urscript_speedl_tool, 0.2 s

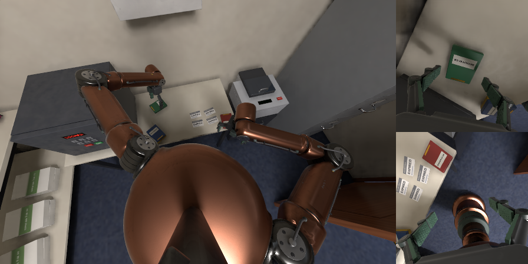R 189 729 255, 0 100 0, 86 0 -52, 138. L -329 891 599, -18 97 -17, 66 -1 -75, 116. Camera 952, 0 93 36, 100 0 0

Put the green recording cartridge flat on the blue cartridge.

speedl(in_tool([0.000, 0.000, 0.000, 0.00, 0.00, 0.00]), a=5) # right
rq_move(0) # right
speedl(in_tool([0.008, -0.008, 0.009, 0.01, -0.01, 0.07]), a=5) # left
rq_move(41) # left
